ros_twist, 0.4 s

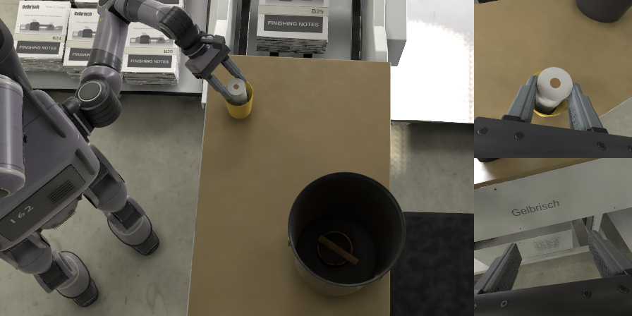R 296 -323 1161, 65 59 -47, 67 -74 0, 94. L 226 524 1199, 75 14 -65, 18 -98 -1, 43. Camera 838 98 2827, -27 18 -94, 65 75 -4

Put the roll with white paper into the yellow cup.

right_twist: {linear: {x: 0.000, y: 0.000, z: 0.000}, angular: {x: 0.00, y: 0.00, z: 0.00}}
right_gripper: {position: 0.094}
left_twist: {linear: {x: 0.000, y: 0.001, z: -0.016}, angular: {x: 0.00, y: 0.00, z: 0.00}}
left_gripper: {position: 0.033}
